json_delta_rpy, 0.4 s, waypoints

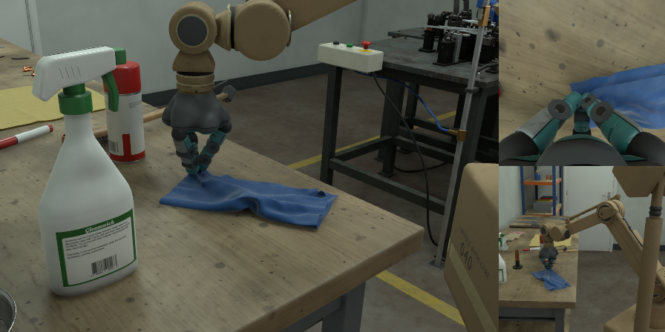R 680 63 936, 0 0 -100, -57 82 0, 0, tips 0 -10 119, 7 4 118, -11 6 121. Camera 529 867 1273, 7 -92 -39, -100 -9 2

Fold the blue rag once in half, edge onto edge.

{"arm": {"position": {"x": 0.2, "y": -10.2, "z": -4.3}, "thumb": {"thumb_x": 0.0, "thumb_y": 14.3, "thumb_z": -10.5}, "index": {"index_x": -16.4, "index_y": -9.6, "index_z": -15.6}, "middle": {"middle_x": 15.7, "middle_y": -8.7, "middle_z": -12.7}}}
